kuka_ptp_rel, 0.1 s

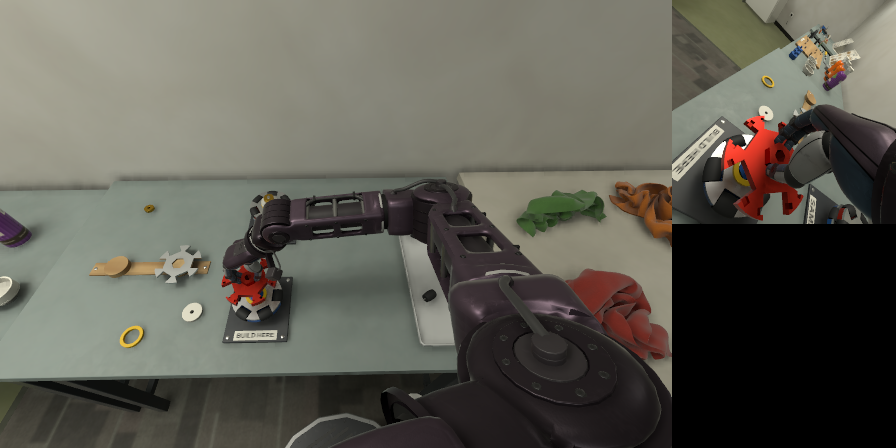R joints 59 39 -81 101 61 -47 4, 482 -34 138, 1 -1 -100, 52 85 0, 24, tips 13 20 104, 20 56 105, 5 56 105, -9 36 47, -18 35 43. Torso joints 752. Base. Head -31 50. Camera 118 -42 689, 55 -33 -77, -51 -86 0

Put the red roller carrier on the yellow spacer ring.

PTP_REL {A1 -0.02, A2 -0.09, A3 -0.25, A4 -0.42, A5 0.93, A6 0.40, A7 -1.60}
GRIP(9.0)
